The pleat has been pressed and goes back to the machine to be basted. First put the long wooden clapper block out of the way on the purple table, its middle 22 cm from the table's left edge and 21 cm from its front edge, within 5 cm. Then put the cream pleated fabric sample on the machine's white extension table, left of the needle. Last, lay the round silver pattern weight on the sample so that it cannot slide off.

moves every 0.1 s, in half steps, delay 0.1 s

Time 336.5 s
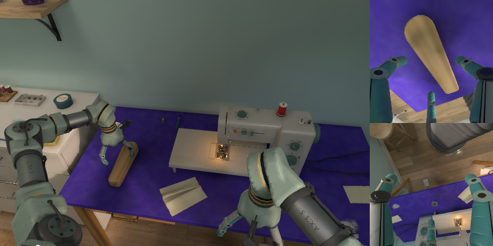C543 R534661326500600500444500583142t500418647i571541647m429541647e559611260 L418714437500600500599500483101t500559646i551470647m450471647e373636386

L603486446500482500500t500492500i490506500m510506500
L619484440500478500500t500495500i490506500m510506500
L625482438500476500500t500496500i490506500m510506500
L624480433500476500500t500495500i490506500m510506500
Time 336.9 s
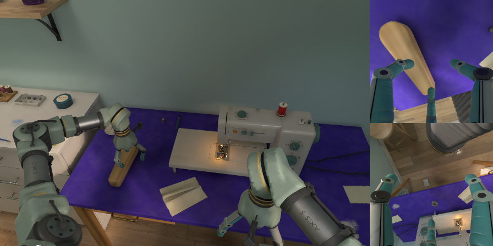C543 R534661326500600500444500583142t500418647i571541647m429541647e559611260 L435713428500600500600500494077t500550646i538478647m462478647e378641389

L624480429500476500500t500489500i490506500m510506500
L622484428500476500500t500488500i490506500m510506500
L623486432500476500500t500488500i490506500m510506500
L622488434500476500500t500488500i490506500m510506500
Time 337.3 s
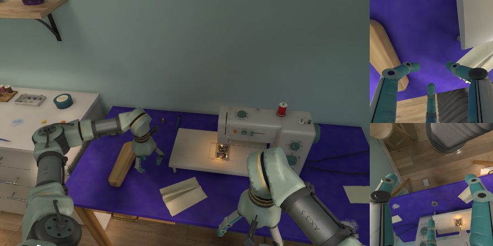C543 R534661326500600500444500583142t500418647i571541647m429541647e559611260 L455710418500600500600500508050t500537647i527484647m473484647e389648393

L624488433500478500500t500488500i494503500m504503500
L623486432500478500500t500488500i495503500m505503500
L621488436500476500500t500498499i496502498m505503498
L621502445500474500500t500492497i486508494m515508494
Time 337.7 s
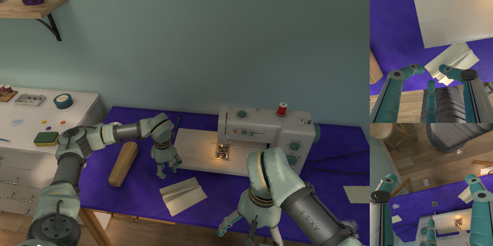C543 R534661326500600500444500583142t500418647i571541647m429541647e559611261 L475709407499600500598501520031t500524646i520488646m480489646e406655397

L620526457500472500500t500498499i497502499m503501499
L610560475500472500500t500489497i490506496m509505496
L595584494501472498500t500501502i506497503m494497503
L567590506501478498500t500499500i498501500m502501500
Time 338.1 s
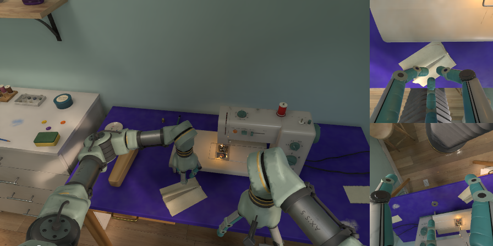C543 R534661326500600500444500583142t500418647i571541647m429541647e559611261 L494716402499600499594501535014t500518644i511493643m488493643e424663396

L545578512501482498500t500504502i507496503m493496503
L523548508
L509522504
Lm498499501
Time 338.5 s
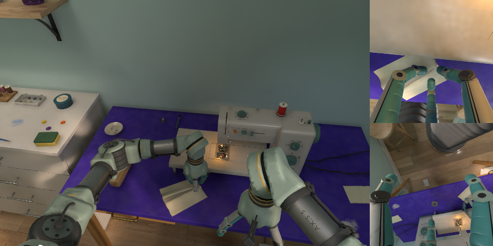C543 R534661326500600500444500583142t500418647i571541647m429541647e559611261 L500727404500600499590501543025t500521646i517490646m482490646e430669394

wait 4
L498496499
hold
hold
L499498497
L498502495
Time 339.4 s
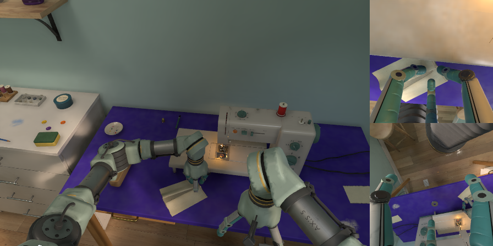C543 R534661326500600500444500583142t500418647i571541647m429541647e559611261 L500727405500600499590500543027t500521646i518490646m482489647e430669394

L497506492
L496508489502502501500
L496508489
L496508489
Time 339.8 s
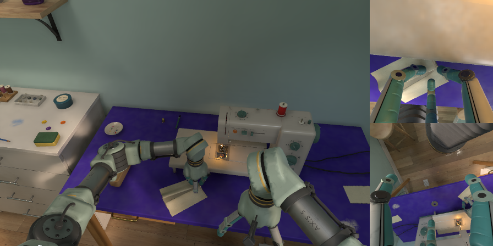C543 R534661326500600500444500583142t500418647i571541647m429541647e559611261 L499728404500600500591500542027t500521646i518490646m482489647e429669394

L498510490
L498510490
L500510491
L499510493
